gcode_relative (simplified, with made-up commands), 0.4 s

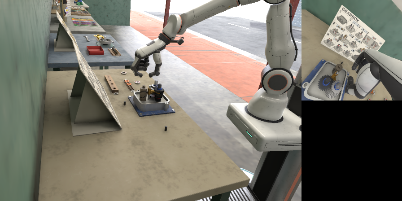R 601 -218 131, 1 0 -100, 100 8 1, 15, tips 24 41 155, 24 93 156, 9 62 105, -14 57 94, -30 56 84. Base. Camera 783 817 534, -19 -87 -45, -98 16 9

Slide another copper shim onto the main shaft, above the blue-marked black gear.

G91 G1 X27.5 Y-85.9 Z-23.1 A0.4 B-0.1 C2.5 S14.8
